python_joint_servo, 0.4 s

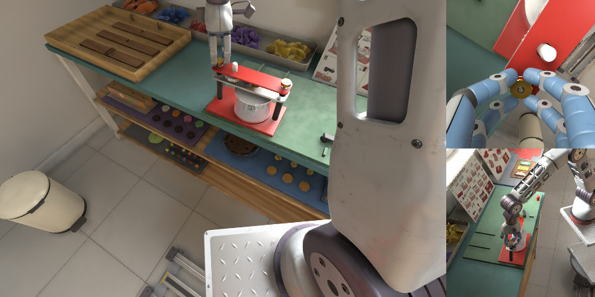R joints -15 29 95 -1 57 -166, 856 148 182, 0 -1 -100, -100 -2 0, 6, tips 18 -10 147, 18 11 147, -18 11 147, -18 -11 147. Torso joints 355. Head -5 56. Camera 301 184 534, 55 -5 -83, -9 -100 0
arm.servo_j([-0.263, 0.502, 1.653, -0.009, 0.987, -2.894])
arm.gripper.move(0.006)
arm.move_thumb(0.018, -0.010, 0.147)
arm.move_index(0.018, 0.011, 0.147)
arm.move_middle(-0.018, 0.011, 0.147)
arm.move_ring(-0.018, -0.011, 0.147)
torso.move(0.355)
head.move(-0.086, 0.986)

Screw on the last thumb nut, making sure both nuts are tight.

arm.servo_j([-0.263, 0.506, 1.657, -0.009, 0.980, -2.828])
arm.gripper.move(0.000)
arm.move_thumb(0.018, 0.002, 0.141)
arm.move_index(0.018, -0.006, 0.139)
arm.move_middle(-0.018, -0.008, 0.139)
arm.move_ring(-0.018, 0.006, 0.139)
